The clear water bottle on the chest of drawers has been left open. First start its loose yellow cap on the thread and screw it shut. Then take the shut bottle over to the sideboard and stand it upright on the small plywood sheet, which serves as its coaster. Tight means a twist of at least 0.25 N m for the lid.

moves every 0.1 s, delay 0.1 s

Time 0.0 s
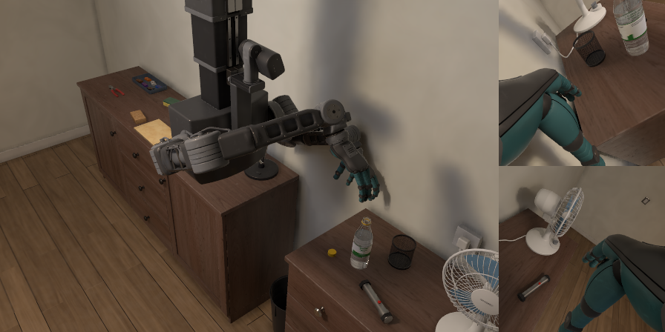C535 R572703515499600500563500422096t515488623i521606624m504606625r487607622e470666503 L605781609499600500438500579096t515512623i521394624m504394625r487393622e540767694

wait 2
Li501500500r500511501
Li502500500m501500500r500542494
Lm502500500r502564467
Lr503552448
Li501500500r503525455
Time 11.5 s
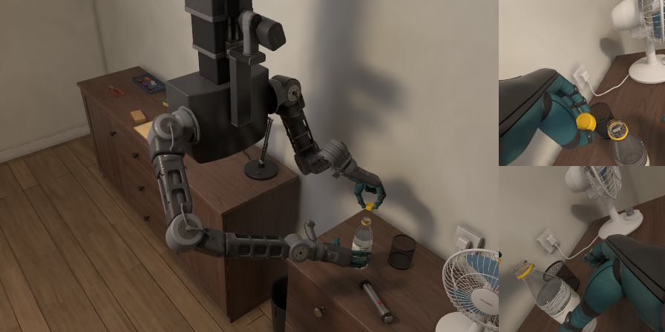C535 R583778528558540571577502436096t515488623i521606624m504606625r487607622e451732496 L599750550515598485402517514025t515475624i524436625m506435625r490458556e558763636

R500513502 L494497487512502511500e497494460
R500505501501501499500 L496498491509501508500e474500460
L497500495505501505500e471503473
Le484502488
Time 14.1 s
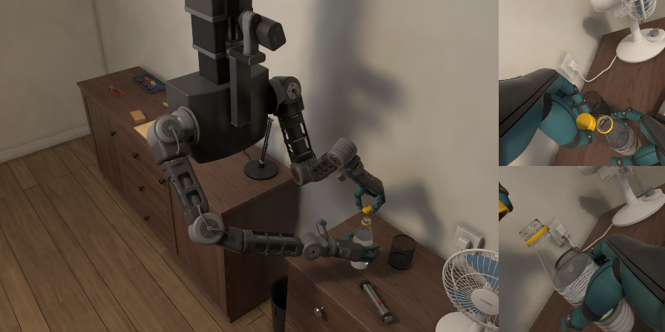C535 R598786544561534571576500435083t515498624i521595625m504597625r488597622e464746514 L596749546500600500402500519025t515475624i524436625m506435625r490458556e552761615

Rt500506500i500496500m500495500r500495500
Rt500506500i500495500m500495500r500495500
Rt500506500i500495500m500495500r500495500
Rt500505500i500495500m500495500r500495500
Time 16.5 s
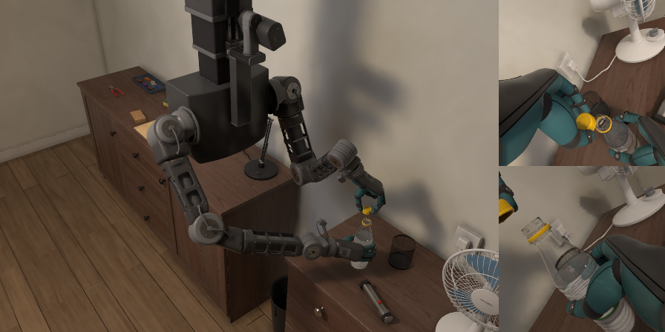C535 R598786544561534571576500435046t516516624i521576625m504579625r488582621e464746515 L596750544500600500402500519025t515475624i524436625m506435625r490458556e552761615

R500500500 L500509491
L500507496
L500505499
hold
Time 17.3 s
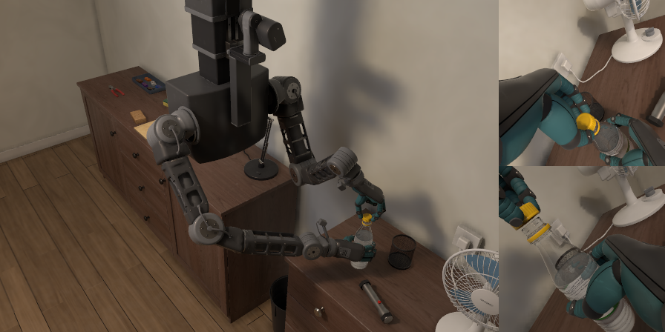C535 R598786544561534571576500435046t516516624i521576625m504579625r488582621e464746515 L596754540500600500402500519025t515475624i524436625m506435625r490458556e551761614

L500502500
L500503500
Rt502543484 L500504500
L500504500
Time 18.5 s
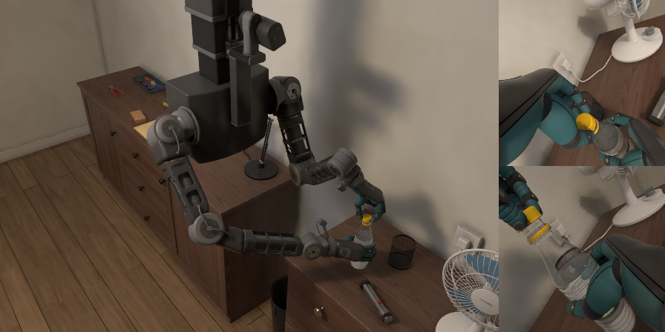C535 R598786544561534571576500435046t516516624i521576625m504579625r488582621e464746515 L596755540500600500402500519025t515476624i524437625m506436625r490458556e550762615

L500500500
L501500501
R500500500 L501501501
L501503501
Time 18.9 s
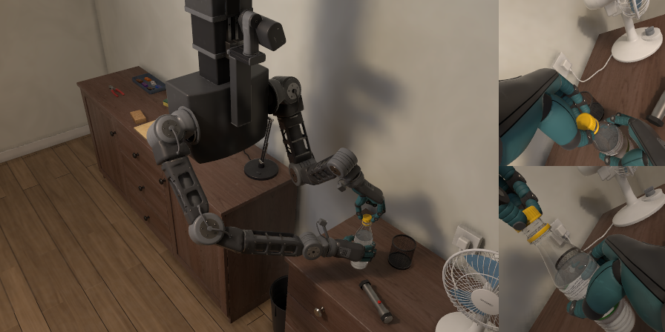C535 R598786544561534571576500435046t516516624i521576625m504579625r488582621e464746515 L596755540500600500402500519025t515476624i524437625m506436625r490458556e551762615

L500503500
L500503500
L500503499
L500503500
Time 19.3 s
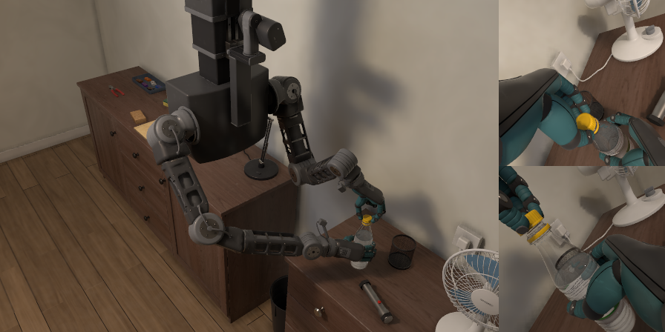C535 R598786544561534571576500435046t515516624i521576625m504579625r488582621e464746515 L596756541500600500402500519025t515476624i524437625m506435625r490458556e550762615

L500503500
L500504500
L500500500
hold
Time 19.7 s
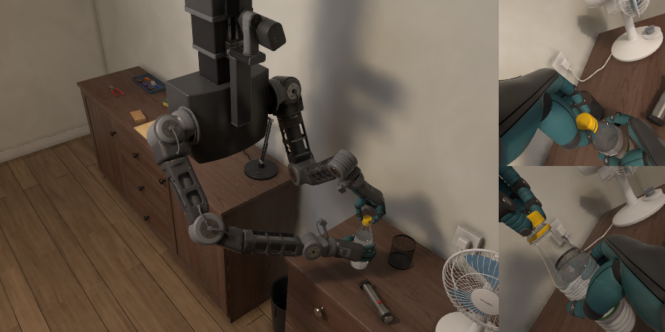C535 R598786544561534571576500435046t515516624i521576625m504579625r488582621e464746515 L597757541500600499402501519024t515475624i524437625m506435625r490458556e550762616

hold
hold
hold
hold
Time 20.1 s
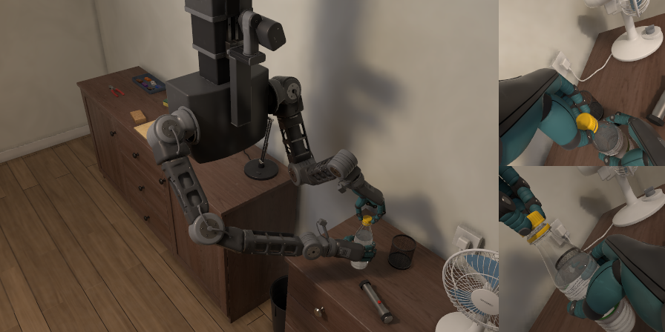C535 R598786544561534571576500435046t515516624i521576625m504579625r488582621e464746515 L596757541500600500402500519025t515475624i524437625m506435625r490458556e550762616

hold
L500501500500505500500
L500501500501512500500
L500501500501522500500
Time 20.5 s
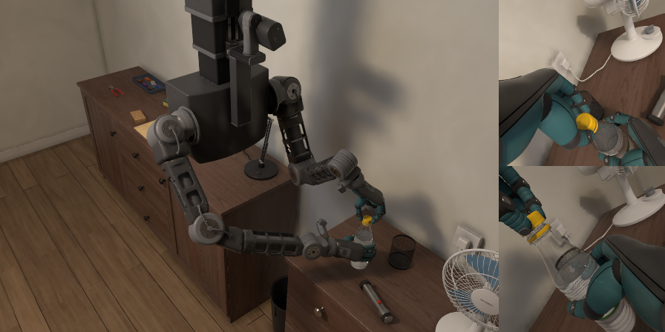C535 R598786544561534571576500435046t515516624i521576625m504579625r488582621e464746515 L596757540500600500402500521025t515475624i524437625m506435625r490458556e550762616

L499501500500530500500
L499501500500538500500
L499501500500544500500
L500501500500548501500
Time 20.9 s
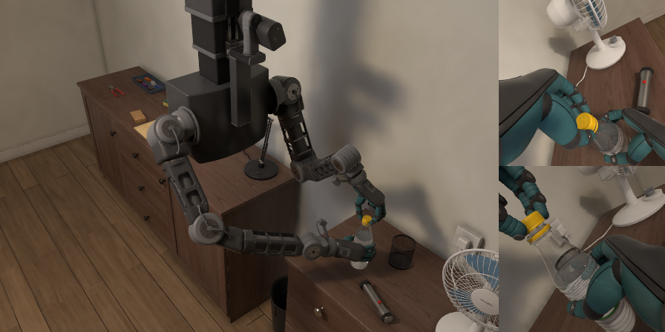C535 R598786544561534571576500435046t515516624i521576625m504579625r488582621e464746515 L596757541500600501418500557024t516475624i524437625m506436625r490458556e554763623

L500502500500548501500
L499501500499548501500
L499501500499548500500
L499502501500548500500
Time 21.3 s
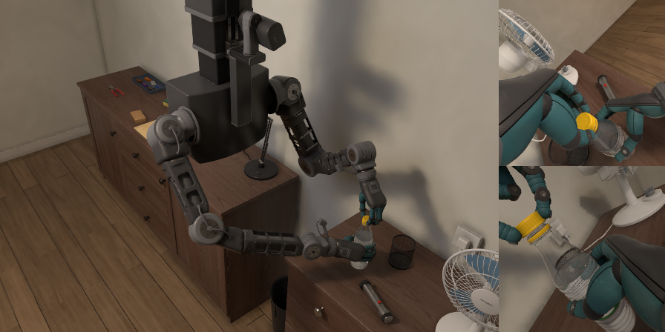C535 R598786544561534571576500435046t515516624i521576625m504579625r488582621e464746515 L596757540500600501463499593024t516476624i524437625m506436625r490458556e563760631

L500502500500548501500
L500501500500549501500
L499502500500549501500
L499502501500548500500
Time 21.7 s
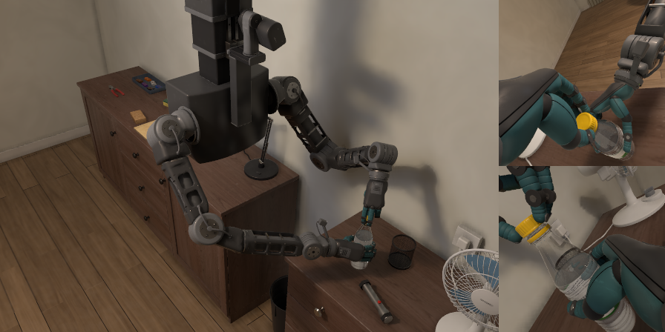C535 R598786544561534571576500435046t515516624i521576625m504578625r488582621e464746515 L596757541500600500537500593024t516476624i524437625m506436625r490458556e575754631

L499501501500548500500
L500501501501543500500
L500501500501526500500
hold
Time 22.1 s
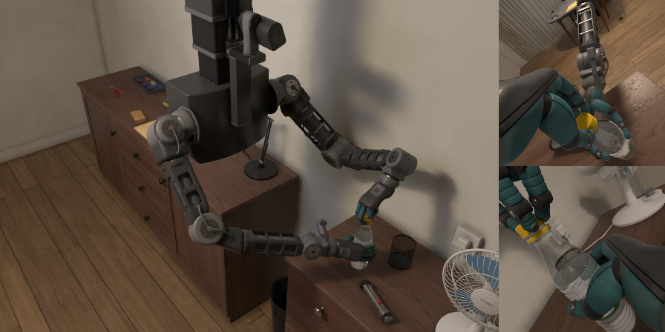C535 R598786544561534571576500435045t515516624i521576625m504578625r488582621e464746515 L596757541500600499582500557024t516476624i524437625m506436625r490458556e584745623

L499502500500501500500
Lt499488498i498507498m501504499r500499499
hold
Lt499492499i499505499m500503499
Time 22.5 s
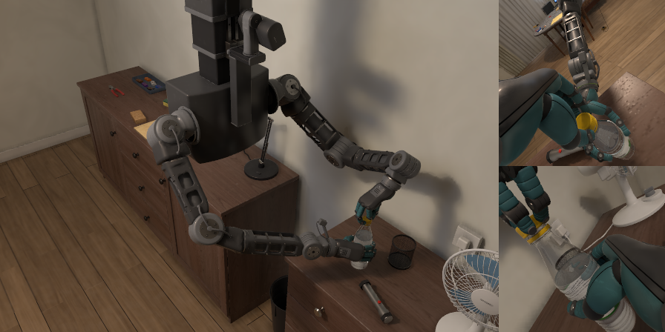C535 R598786544561534571576500435045t515516624i521576625m504578625r488582621e464746515 L596757541500600500590500543024t516476624i524437625m506436625r490457556e585744622

L500501499500498500500t500498500i500501500m499501500r500501501
L499502499500497500500t500501500i501498500m499499500e501500503
L499502499501495500500t500503500i501496500m500496500e503499507
L500502500501491500500t500504500i500495500m500495500e505498512
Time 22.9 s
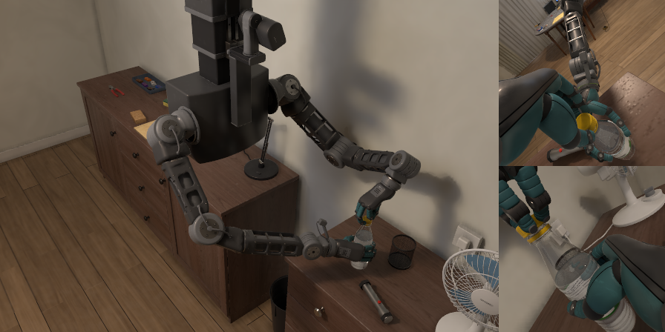C535 R598786544561534571576500435045t515516624i521576625m504578625r488582621e464746515 L595757541500600500589500545026t516477625i523436625m506436625r490458556e585744622

L501500499500482500500e507498521
L501500499500472500500i500496500m500496500r500500501
L501500500500460500500t500498500i500496500r500501505
L500500499499452500500r500501505
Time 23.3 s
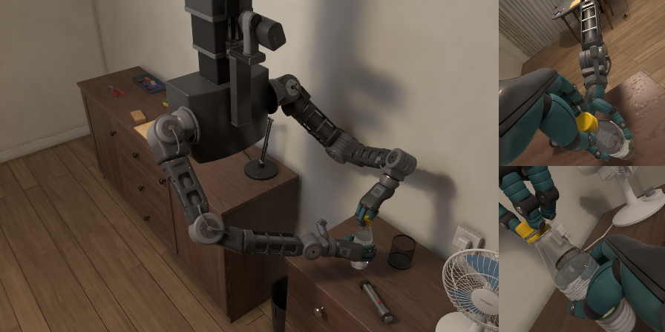C535 R598786544561534571576500435045t515516624i521576625m504578625r488582621e464746515 L596757541500600501580500560035t515481625i524431625m506431625r490458556e587744629

L501500500499448500500m500499500r500501506
L501499500499447500500r500501505
L501499499499447500500e478517511
L500500499500448500500
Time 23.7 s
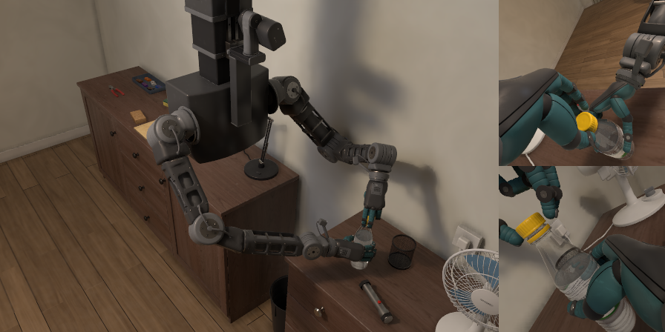C535 R598786544561534571576500435045t515516624i521576625m504578625r488582621e464746515 L596758541500600501526499597036t515479625i524428625m506429625r490459563e580750639

L500500499500448500500
L501500500500447500500
L501500500500447500500
L500500500500447500500
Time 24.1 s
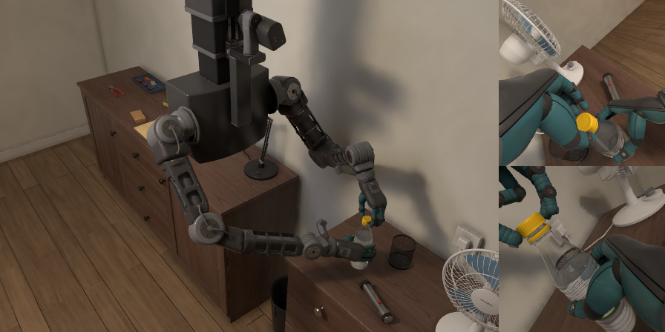C535 R598786544561534571576500435045t515516624i521576625m504578625r488582621e464746515 L596757540500600500446500584036t515479625i524428625m506428625r490460565e571756637

L500500500501447500500
L500500500501453500500
L499499500501472499500
L499500500501489499500
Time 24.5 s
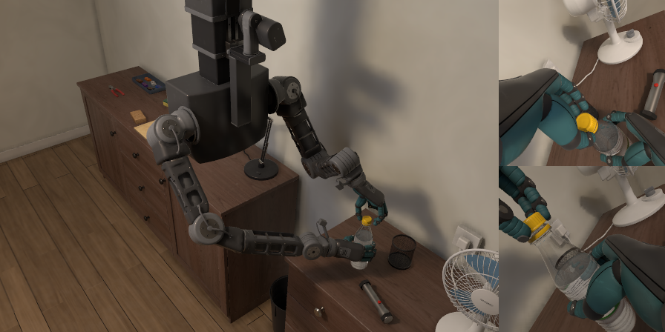C535 R598786544561534571576500435045t515517624i521576625m504578625r488582621e464746515 L597757541499600499406500534036t515479625i524428625m506428625r490460565e563759623

hold
hold
Lm500499500
Lt500497500i500503500m500502500r500500501
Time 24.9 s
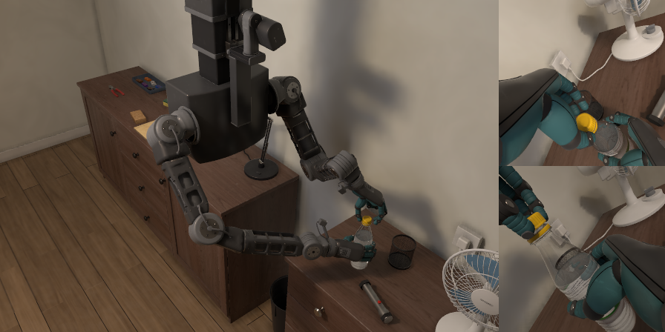C535 R598786544561534571576500435045t515517624i521576625m504578625r488582621e464746515 L597757541500600500402500518036t515479625i524428625m506428625r490460565e562759621

L500500500t500494500i500505500m500504500
L500500500501501501500i500505500
Lt500500499i500505500m500504501
Lt500501499i500505500m500504500
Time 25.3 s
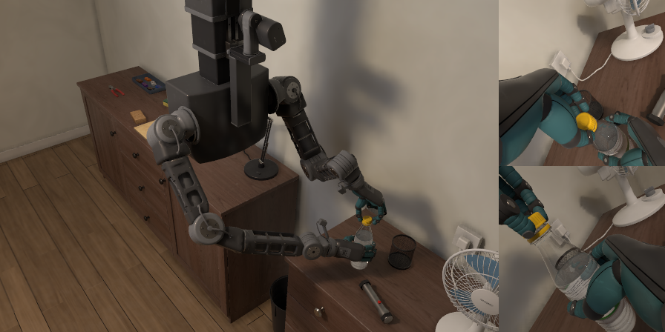C535 R598786544561534571576500435045t515517624i521576625m504578625r488582621e464746515 L596757541500600500402500518030t515476625i524431626m506431625r490460566e562759621

L500500500500501500500i500505500m501505500
Li500506500m501506500
L500499500500502500500t500497500i500502500m500501500
L500500500500502500500t501478495i499509497m499508496r500500498
